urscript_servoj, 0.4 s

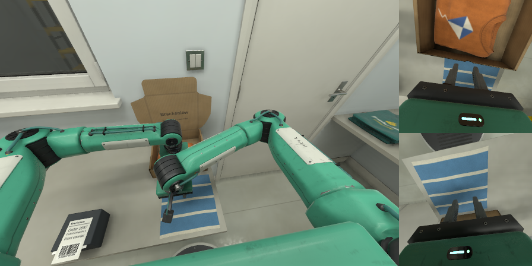R joints 80 11 -96 125 -108 92 -67, 355 38 121, 11 0 -99, -1 100 0, 36. L joints 83 25 -94 112 75 -87 88, 502 39 127, 10 3 -99, 1 -100 -2, 36. Torso joints 630. Base. Camera 138 -12 646, 72 -11 -69, -15 -99 0
servoj([1.3915, 0.1996, -1.6688, 2.1752, -1.8931, 1.6017, -1.1659]) # right
rq_move(171) # right
servoj([1.4486, 0.4370, -1.6347, 1.9484, 1.3165, -1.5257, 1.5392]) # left
rq_move(172) # left
set_torso([0.630])
set_base([0.000, 0.000, 0.0000])

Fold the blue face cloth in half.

servoj([1.3471, 0.2154, -1.6978, 2.2830, -1.8905, 1.6102, -1.0712]) # right
servoj([1.4507, 0.4121, -1.6480, 2.0010, 1.2989, -1.5133, 1.6104]) # left
